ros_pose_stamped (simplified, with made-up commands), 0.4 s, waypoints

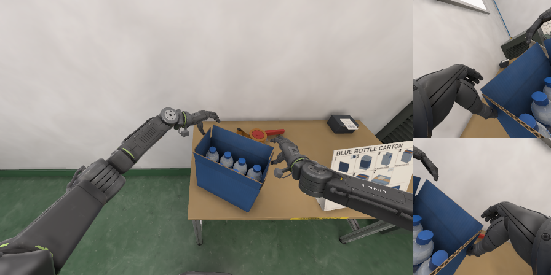R 531 -243 295, 50 21 -84, 87 -10 49, 70, tips 12 -2 104, 18 81 106, 3 80 106, -11 81 102, -23 81 89. L 657 -8 296, 11 -52 -84, -57 67 -49, 70, tips 12 2 105, 17 -81 106, 3 -80 106, -11 -81 102, -22 -79 90. Base. Head 1 47. Camera 134 0 794, 68 2 -73, 2 -100 0
right_pose: {position: {x: 0.5308, y: -0.2428, z: 0.2954}, orientation: {x: 0.696, y: 0.661, z: 0.262, w: 0.100}}
right_gripper: {position: 0.0700}
right_thumb: {thumb_x: 0.0124, thumb_y: -0.0022, thumb_z: 0.1045}
right_index: {index_x: 0.0175, index_y: 0.0808, index_z: 0.1056}
right_middle: {middle_x: 0.0032, middle_y: 0.0801, middle_z: 0.1056}
right_ring: {ring_x: -0.0108, ring_y: 0.0810, ring_z: 0.1022}
right_little: {little_x: -0.0229, little_y: 0.0810, little_z: 0.0891}
left_pose: {position: {x: 0.6570, y: -0.0082, z: 0.2963}, orientation: {x: 0.301, y: -0.912, z: 0.277, w: 0.032}}
left_gripper: {position: 0.0702}
left_thumb: {thumb_x: 0.0124, thumb_y: 0.0023, thumb_z: 0.1046}
left_index: {index_x: 0.0175, index_y: -0.0809, index_z: 0.1056}
left_middle: {middle_x: 0.0031, middle_y: -0.0803, middle_z: 0.1058}
left_ring: {ring_x: -0.0107, ring_y: -0.0810, ring_z: 0.1022}
left_little: {little_x: -0.0225, little_y: -0.0791, little_z: 0.0901}
base: {forward: 0.0000, left: 0.0000, turn_left: 0.000}
head: {pan: 0.023, tilt: 0.819}

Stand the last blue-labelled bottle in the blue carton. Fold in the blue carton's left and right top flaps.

right_pose: {position: {x: 0.5492, y: -0.2076, z: 0.2800}, orientation: {x: 0.696, y: 0.661, z: 0.261, w: 0.101}}
right_gripper: {position: 0.0696}
right_thumb: {thumb_x: 0.0126, thumb_y: -0.0021, thumb_z: 0.1045}
right_index: {index_x: 0.0175, index_y: 0.0809, index_z: 0.1056}
right_middle: {middle_x: 0.0033, middle_y: 0.0802, middle_z: 0.1056}
right_ring: {ring_x: -0.0107, ring_y: 0.0812, ring_z: 0.1022}
left_pose: {position: {x: 0.6375, y: -0.0427, z: 0.2810}, orientation: {x: 0.300, y: -0.912, z: 0.277, w: 0.032}}
left_gripper: {position: 0.0698}
left_thumb: {thumb_x: 0.0127, thumb_y: 0.0021, thumb_z: 0.1046}
left_index: {index_x: 0.0174, index_y: -0.0810, index_z: 0.1055}
left_middle: {middle_x: 0.0031, middle_y: -0.0805, middle_z: 0.1058}
left_ring: {ring_x: -0.0106, ring_y: -0.0811, ring_z: 0.1022}
left_little: {little_x: -0.0231, little_y: -0.0817, little_z: 0.0888}
base: {forward: 0.0001, left: -0.0002, turn_left: 0.000}
head: {pan: 0.020, tilt: 0.819}
